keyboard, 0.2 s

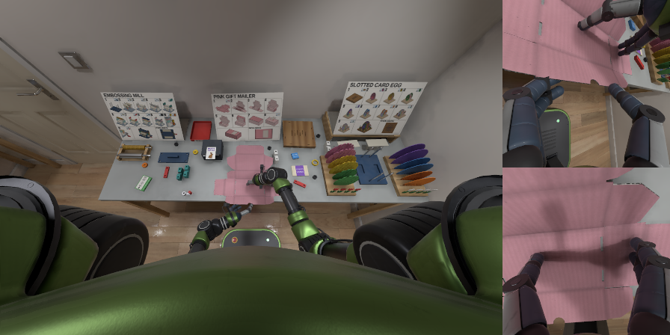R 54 935 342, 2 98 17, 100 -2 -1, 126, tips 0 -74 144, 12 70 147, -12 72 147. L -36 920 209, 50 58 65, 81 -57 -11, 66, tips 0 42 146, 12 -42 147, -12 -41 147. Base. Head 0 64. Camera 951, 0 90 43, 100 0 0

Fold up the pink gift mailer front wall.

R> x13 thumb 0 1 0 middle 0 -1 0 L> d2 r14 w14 x1
